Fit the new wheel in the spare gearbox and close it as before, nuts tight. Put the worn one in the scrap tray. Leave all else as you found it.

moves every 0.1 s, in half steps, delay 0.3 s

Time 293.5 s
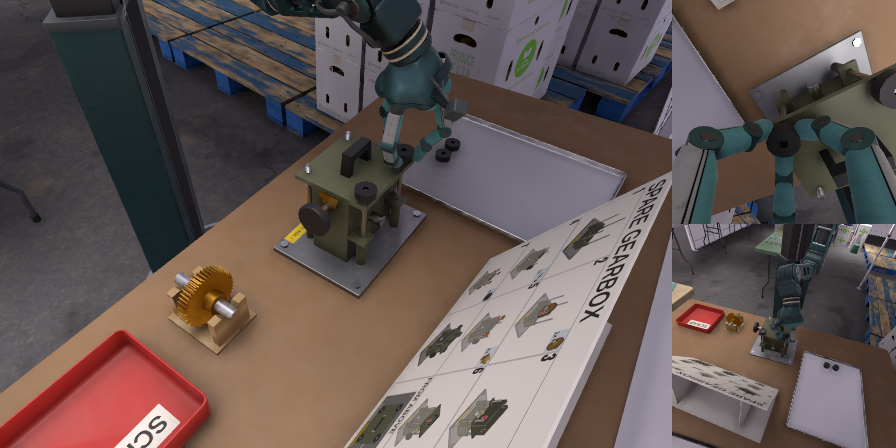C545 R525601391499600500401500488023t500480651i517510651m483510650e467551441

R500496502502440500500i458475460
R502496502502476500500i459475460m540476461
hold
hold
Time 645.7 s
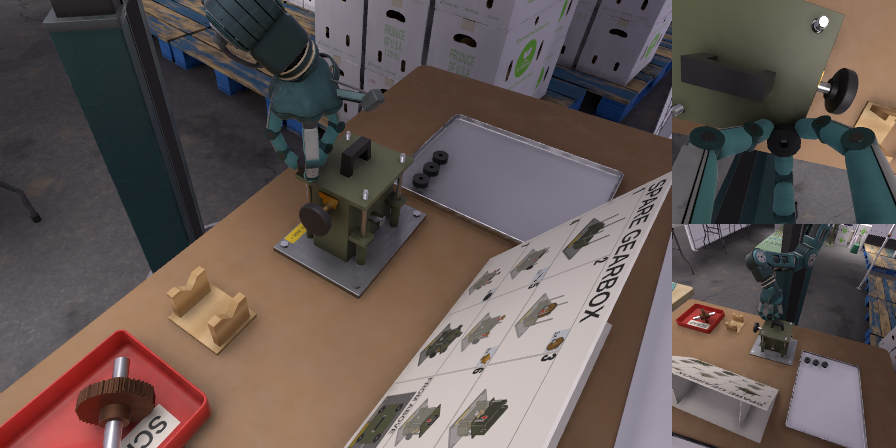C545 R490601384500600500422500437024t500480651i518510652m482510652e456549436

R500498502500570500500t500524487i471483479m530483479
R500498500500570500500
R500498502500570500500
R500498502498570500500
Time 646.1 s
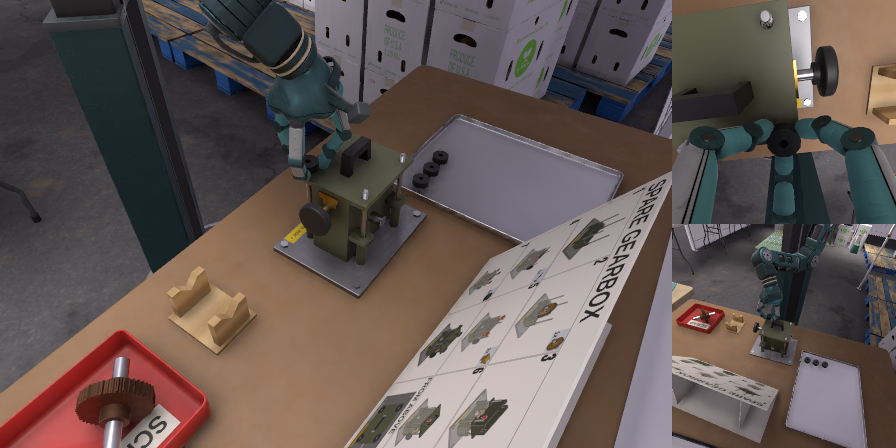C545 R490601384500600500402500482024t500480651i518510652m483510652e453552445

R500498502498570500500
R500500502500570500500
R500500502500570500500
R500498502498568500500
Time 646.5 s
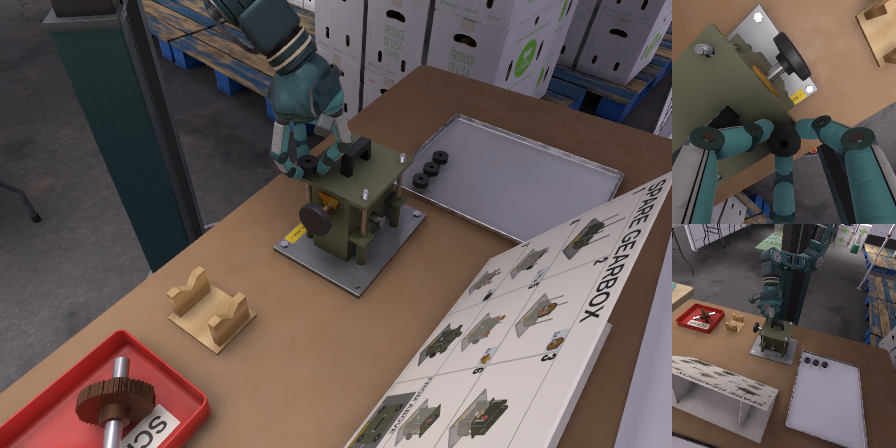C545 R490602384500600500406500535024t500480651i518510651m483510652e451554453

R502498502498544500500
R502498502498516500500
R500498502500504500500
hold
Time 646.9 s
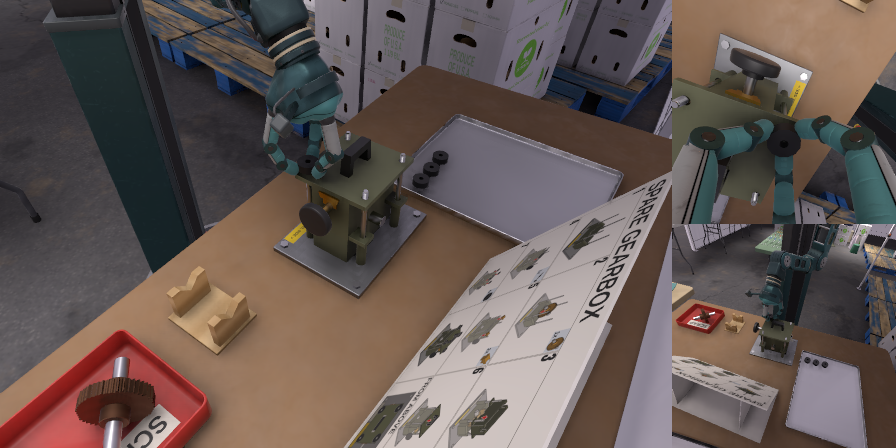C545 R490602384500600500435500576024t500480651i518510651m483510652e451554457

Rt500520489i475485483m526484483
Rt500509496i489493494m512493494
Rt500499500i500500501m500500501
Rt500499500i501500500m499500500
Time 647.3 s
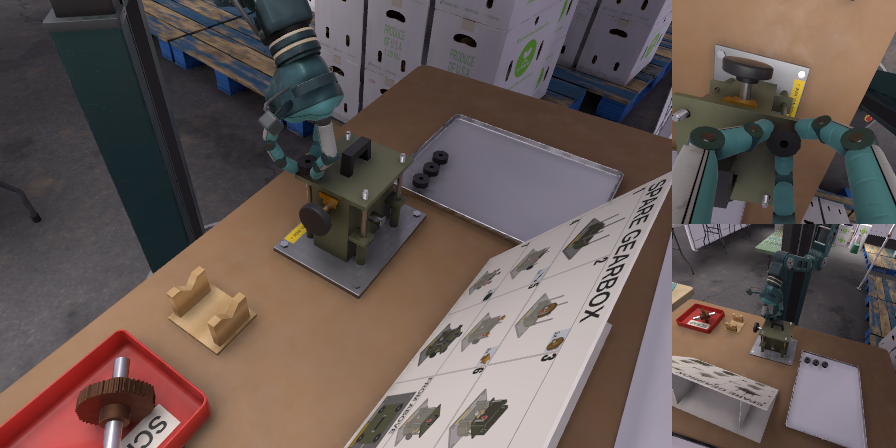C545 R490602384500600500438500578024t500480651i518510651m482510652e451554457

Rt500499500i501501500m499501500
Rt500499499i501501499m498501499
Rt500496499i503502499m496502499
R500500500t500491500i507504500m493504500
Rt500492501
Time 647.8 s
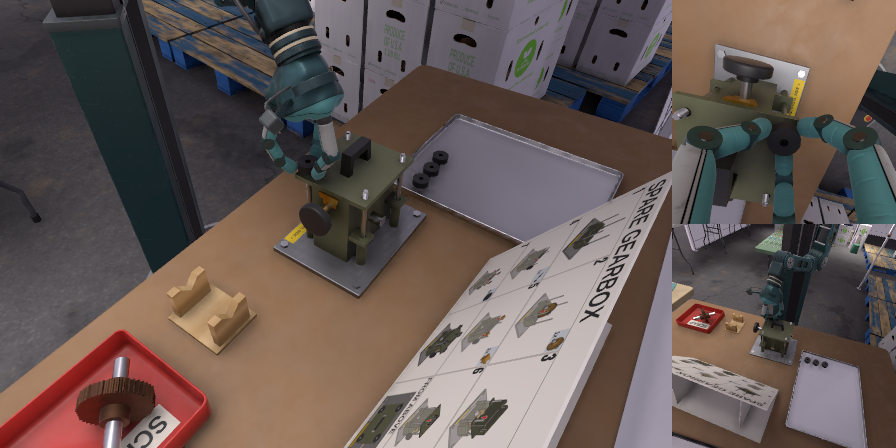C545 R490601384500600500438500578030t500477652i521512652m480511652e451554457

Ri504502501
hold
R500492500500490500500
R498484500500478500500
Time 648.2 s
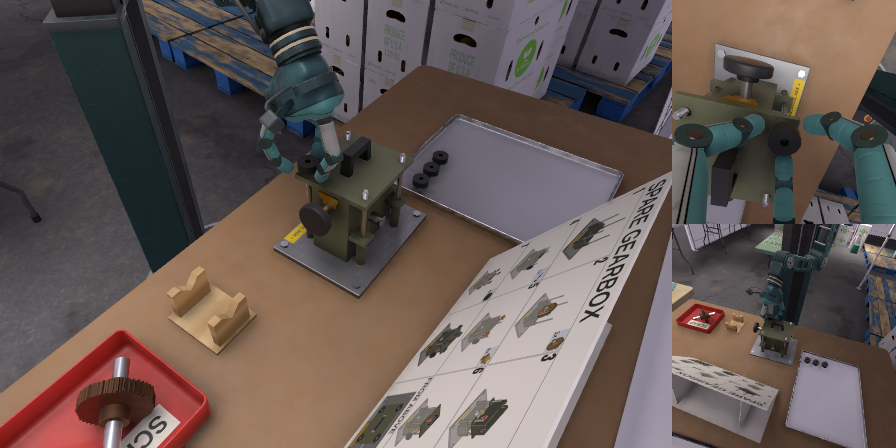C545 R490601384500600500438500578045t500469652i527515652m474515652e451554457

R498486498500452500500
R500494500500426500500
R500500500500412500500
R500500498500408500500
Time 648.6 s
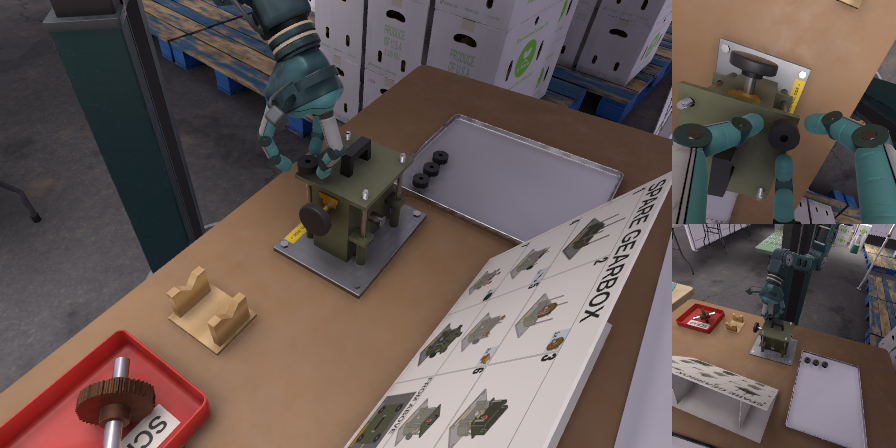C545 R490599384500600500423500564045t500469652i527516652m474515652e451554455

R500498498500408500500
R500500498500410500500
R500500498500410500500
R498500500500410500500
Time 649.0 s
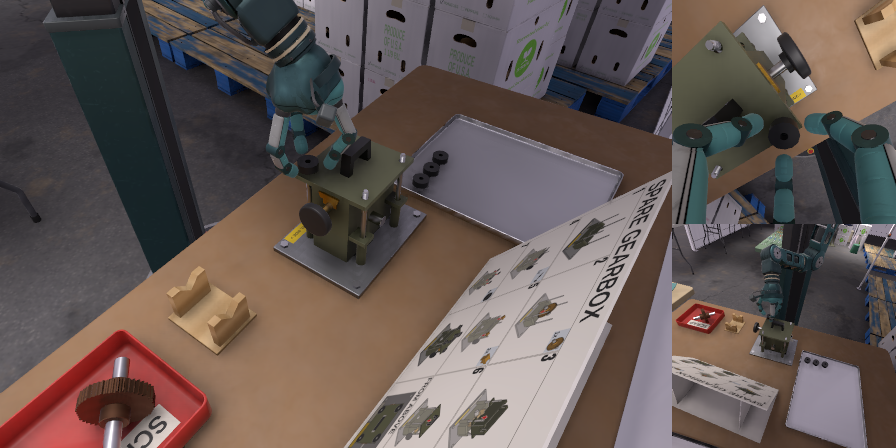C545 R490599384500600500400500501045t500469652i527516652m474515652e452552447

R500506500502432500500
R500514500502458502500
R500514500500480502500
hold
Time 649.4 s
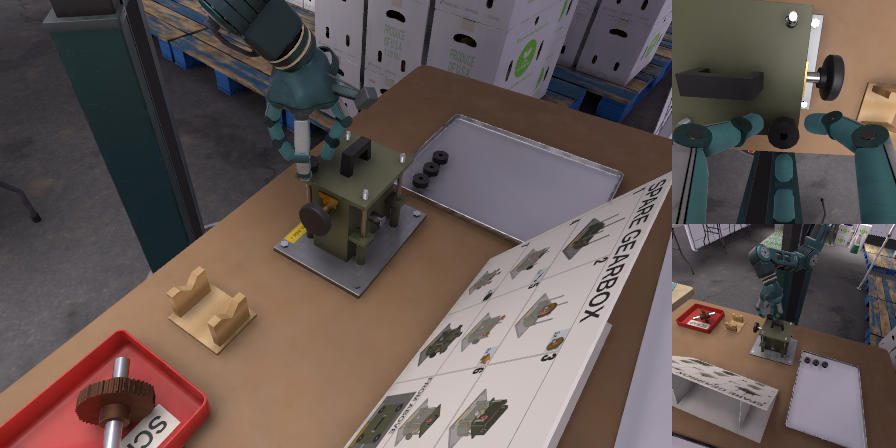C545 R490599384501600500418500442045t500469652i527516652m474515652e455549437

R500500500500500500500
hold
Rt500501500i499499500m501499500
Rt500506500i494496500m506497500
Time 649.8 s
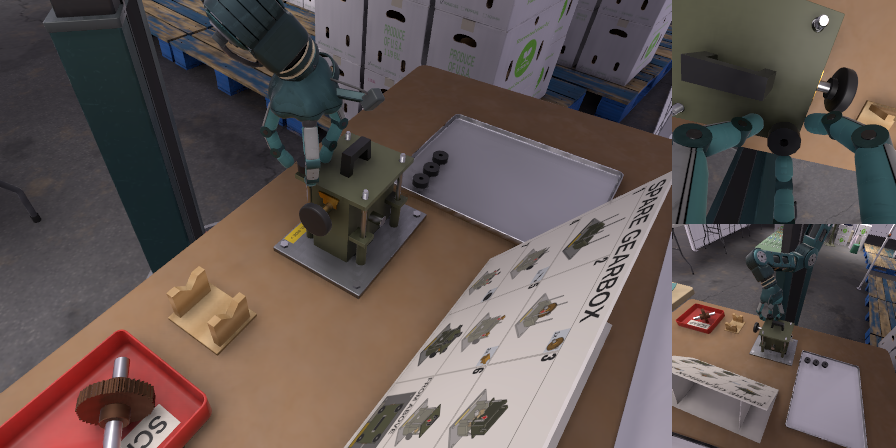C545 R490601384500600500424500435045t500469652i527516652m474515652e456548436

Rt500511500i490494500m510494500
Rt500511500i490494500
Rt500505498i493496497m507496497
Rt500512494i483490490m516491491
Rt500521488i472484481m527485482
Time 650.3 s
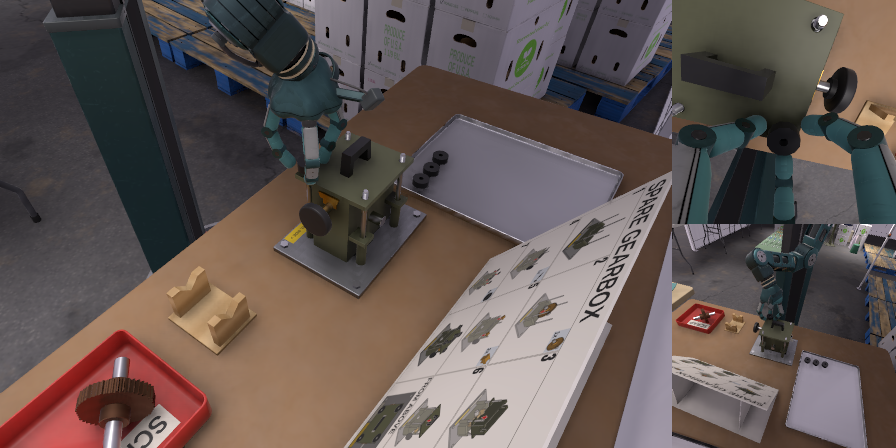C545 R490601384500600500424500435031t500476652i521512653m480512653e456548436

Rt500523488i470483480m528484481
R498498502500502500500t500516492i478487487m521488488
R500498502500524500500t500516493i479488488m520488488
R500498502500552500500t500517492i478487486m522487487
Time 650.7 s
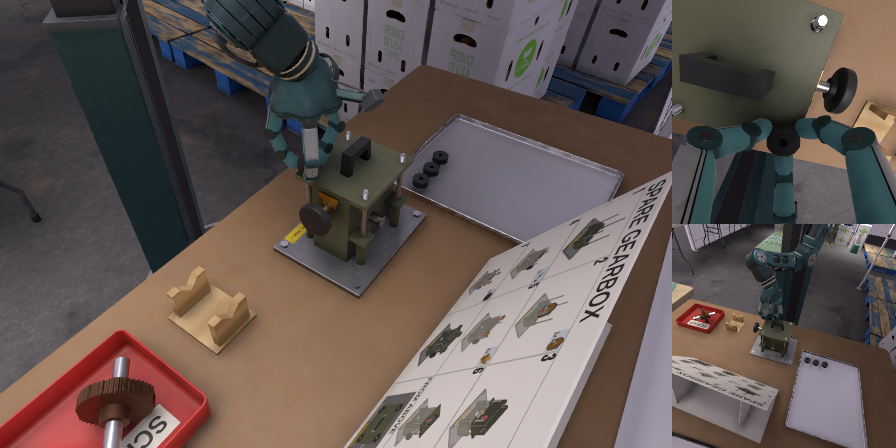C545 R490602384500600500424500435024t500479651i518510651m483510651e456548436

R500498502500566500500m522487487
R500498502500570500500t500520490i475485483m525486484
R500500502500570500500t500522488i472483480m527484481
R500500502498570498500t500523487i471483479m528483480
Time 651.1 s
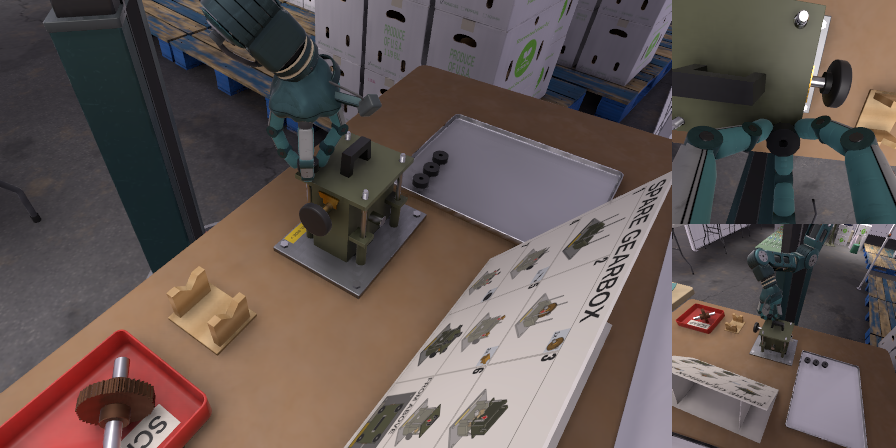C545 R490601384500600500410500457024t500479651i518510651m483510651e454550440

R500500502498570498500
R500500502500570500500t500523488
R500500500500570500500
R500500500498570500500
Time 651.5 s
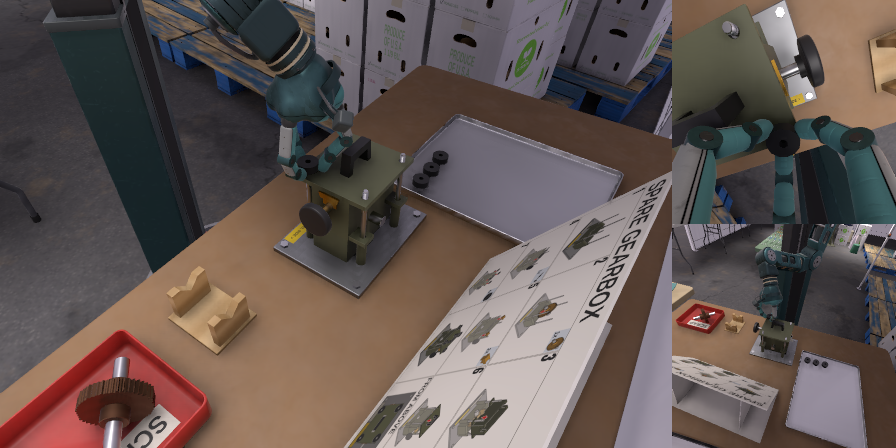C545 R490602384500600500400500509024t500479651i518510651m483510651e452553449

R500498500498570500500t500521489i473484482m527484482
R500498500498568500500t500519490i475485484m525485484
R500498500500546500500t500515493i480488488m520488488
R500498500500518500500i480488488m520488488
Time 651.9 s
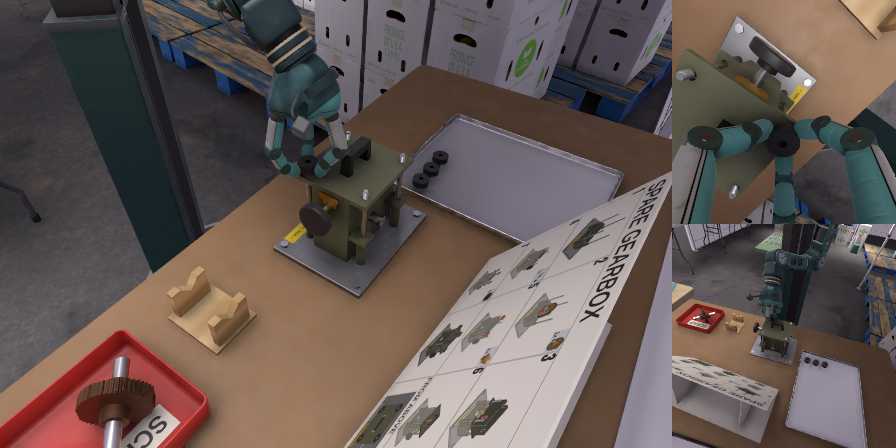C545 R490602384500600500419500558024t500479651i518510651m483510651e451554456

Ri480488488m520488488
hold
Rt500513494i482489490m517489490
Rt500506498i492495497m508495497
